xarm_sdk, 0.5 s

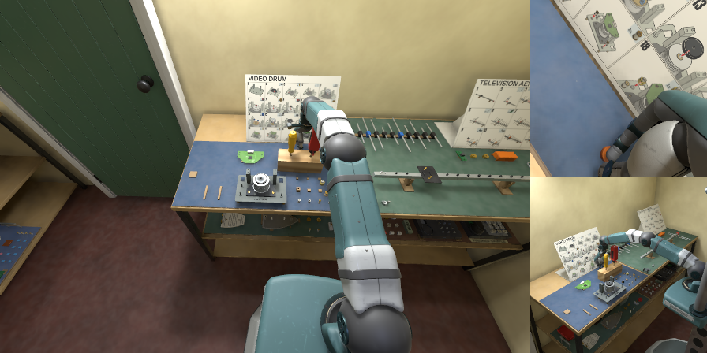R 726 150 24, -39 -17 -91, 86 30 -42, 0, tips 15 36 125, 16 55 125, 6 44 74. Base. Head 10 53. Camera 13 186 729, 59 11 -80, 18 -98 0
arm.set_servo_cartesian([726.5, 149.6, 23.8, -155.1, 1.8, 110.1])
arm.set_gripper_position(0)
arm.move_thumb(14.9, 36.4, 124.5)
arm.move_index(16.2, 55.5, 125.1)
arm.move_middle(6.5, 43.8, 74.1)
base.move(0.0, 0.0, 0.0)
head.move(10.1, 52.9)

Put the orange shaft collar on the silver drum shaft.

arm.set_servo_cartesian([723.7, 166.9, 21.6, -155.2, 1.8, 112.4])
arm.set_gripper_position(4)
arm.move_thumb(14.8, 36.5, 124.5)
arm.move_index(15.1, 59.6, 126.3)
arm.move_middle(6.5, 43.7, 74.2)
head.move(10.0, 52.9)
